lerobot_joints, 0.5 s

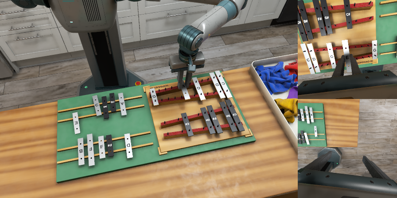R joints -16 135 28 110 132 -80 34, 480 -363 1141, 0 0 -100, 0 -100 0, 128. L joints 92 77 -90 124 92 -91 56, 455 420 901, 0 -1 -100, 14 -99 1, 21. Torso joints 629. Base. Camera 1095 259 1727, -57 1 -82, 6 100 -3
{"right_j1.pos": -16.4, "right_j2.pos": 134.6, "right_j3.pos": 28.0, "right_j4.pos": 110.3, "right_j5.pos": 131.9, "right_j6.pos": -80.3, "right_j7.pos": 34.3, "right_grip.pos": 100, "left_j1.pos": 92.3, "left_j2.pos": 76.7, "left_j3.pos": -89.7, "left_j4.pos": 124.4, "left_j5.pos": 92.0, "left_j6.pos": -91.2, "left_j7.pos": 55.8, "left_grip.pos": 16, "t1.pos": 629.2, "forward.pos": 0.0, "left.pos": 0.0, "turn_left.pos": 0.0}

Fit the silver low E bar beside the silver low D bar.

{"right_j1.pos": -16.5, "right_j2.pos": 134.7, "right_j3.pos": 28.0, "right_j4.pos": 110.3, "right_j5.pos": 131.8, "right_j6.pos": -80.3, "right_j7.pos": 34.3, "right_grip.pos": 100, "left_j1.pos": 89.7, "left_j2.pos": 87.5, "left_j3.pos": -88.0, "left_j4.pos": 114.7, "left_j5.pos": 90.6, "left_j6.pos": -91.3, "left_j7.pos": 35.4, "left_grip.pos": 0, "t1.pos": 629.2, "forward.pos": 0.0, "left.pos": 0.0, "turn_left.pos": 0.0}
